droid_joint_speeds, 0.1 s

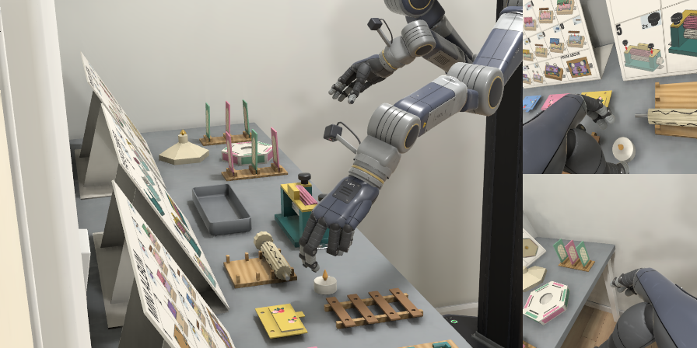R joints 9 -38 -53 143 -85 -98 125, 262 -240 150, 67 -12 -74, -21 -98 -4, 96, tips 15 -12 123, 21 106 124, 4 106 125, -13 107 122, -28 104 102. L joints 22 72 4 13 13 -49 -9, 740 415 64, 5 -18 -98, -95 -30 0, 56, tips 15 -11 124, 24 -82 125, 6 -82 125, -10 -40 66, -22 -39 60. Torso joints 567. Base. Camera 1459 1535 630, -45 -84 -30, -87 48 -4

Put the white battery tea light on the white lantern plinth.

[0.00, 0.00, 0.00, 0.00, 0.00, 0.00, 0.00, 0.00, 0.000, 0.000, 0.000, 0.000, 0.000, 0.000, 0.000, 0.000, 0.000, 0.000, 0.000, 0.000, 0.000, 0.000, 0.000, 0.01, 0.06, 0.03, -0.38, 0.04, 0.30, -0.11, 0.41, 0.000, 0.000, 0.000, 0.000, 0.000, 0.000, 0.000, 0.000, 0.000, 0.000, 0.000, 0.000, 0.000, 0.000, 0.000, 0.000, 0.000, 0.000, 0.00]
